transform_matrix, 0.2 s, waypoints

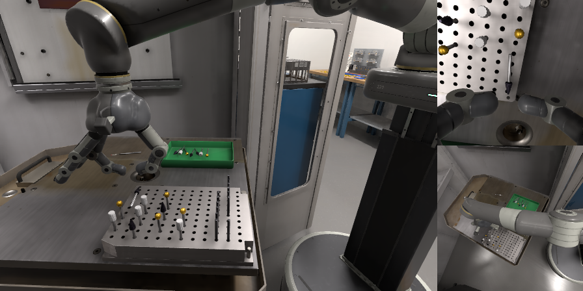R 812 -101 104, 0 0 -100, 94 -33 0, 20, tips 0 -25 157, 30 124 157, 0 19 159, -30 124 158. Base. Camera 806 362 359, -36 -84 -41, -92 40 0
matrix: 0.333 0.943 -0.002 0.812 0.943 -0.333 0.000 -0.101 -0.001 -0.002 -1.000 0.104; gripper: 0.020; thumb: 0.000 -0.025 0.157; index: 0.030 0.124 0.157; middle: 0.000 0.019 0.159; ring: -0.030 0.124 0.158
base: 0.000 0.000 0.000

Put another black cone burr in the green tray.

matrix: 0.333 0.943 -0.002 0.812 0.943 -0.333 0.000 -0.100 0.000 -0.002 -1.000 0.093; gripper: 0.019; thumb: 0.000 -0.023 0.158; index: 0.030 0.125 0.156; middle: 0.000 0.021 0.160; ring: -0.030 0.125 0.157
